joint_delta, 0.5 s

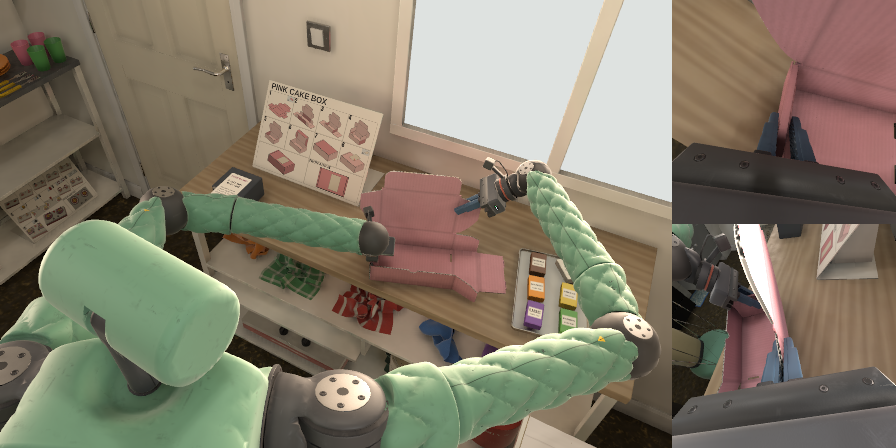R joints 67 66 -70 79 131 -76 -81, 823 -502 167, 6 77 -64, 100 -8 0, 3. L joints 78 2 -99 91 41 -80 94, 764 -280 44, 58 -5 -81, -6 -100 2, 16. Torso joints 719. Base. Camera -230 -281 1136, 70 8 -71, 10 -99 -1

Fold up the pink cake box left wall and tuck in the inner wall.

R499498497499499498502497 L501499497497507489496493 T499
